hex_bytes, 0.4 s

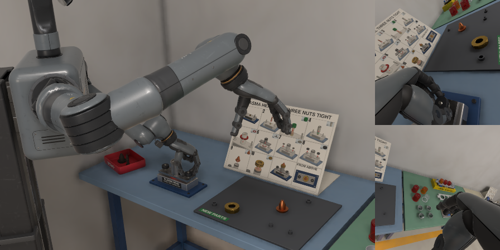R 145 414 1039, 0 100 0, 99 0 16, 96, tips 17 -13 122, 29 106 123, 6 107 125, -18 107 121. L -50 788 1580, 0 100 -1, -100 0 -9, 20, tips 27 -27 123, 26 -69 125, 6 -59 123, -14 -43 56. Camera 853, -2 35 93, 100 7 0

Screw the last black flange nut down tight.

8058028008008007FE0008008008008008008008008008008008008008018027FD8008007FE91A7C589280381078D80280072680A7FD811839
